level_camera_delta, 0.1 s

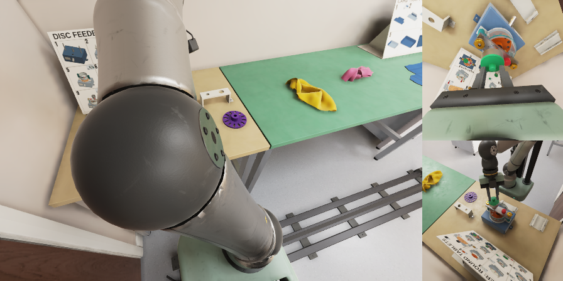R -158 259 462, -33 93 18, -48 0 -88, 30. Base. Camera 486, 0 79 62, 100 0 0

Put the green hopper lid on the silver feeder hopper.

R508481495500500500500 B500500500
